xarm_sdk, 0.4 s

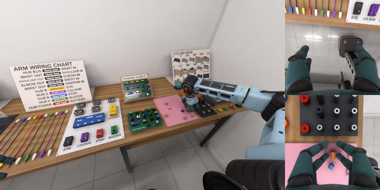R 433 -490 835, -2 -37 -93, -100 7 -1, 18, tips 19 -17 131, 19 17 131, -19 17 131, -19 -17 131. L 333 359 991, 0 0 -100, 0 -100 0, 112, tips 19 66 131, 19 -66 131, -19 -66 131, -19 66 131. Base. Camera 132 -30 1305, 72 -27 -63, -35 -94 0
right.set_servo_cartesian([432.6, -490.3, 835.0, -179.6, -22.0, -94.2])
right.set_gripper_position(136)
right.move_thumb(18.5, -17.1, 130.9)
right.move_index(18.6, 16.9, 130.9)
right.move_middle(-18.6, 17.2, 131.0)
right.move_ring(-18.6, -17.1, 131.3)
left.set_servo_cartesian([332.9, 358.8, 991.0, -180.0, 0.1, 0.0])
left.set_gripper_position(850)
left.move_thumb(18.6, 66.1, 131.0)
left.move_index(18.6, -66.1, 131.0)
left.move_middle(-18.6, -66.1, 131.0)
left.move_ring(-18.6, 66.1, 131.0)
base.move(0.0, 0.0, 0.0)

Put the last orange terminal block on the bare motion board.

right.set_servo_cartesian([432.5, -490.3, 835.0, -179.6, -22.0, -94.2])
right.set_gripper_position(23)
right.move_thumb(18.5, -9.5, 130.9)
right.move_index(18.6, 8.6, 131.0)
right.move_middle(-18.6, 10.6, 131.1)
right.move_ring(-18.6, -9.5, 131.4)
left.set_servo_cartesian([333.1, 358.7, 990.9, -180.0, 0.2, 0.0])
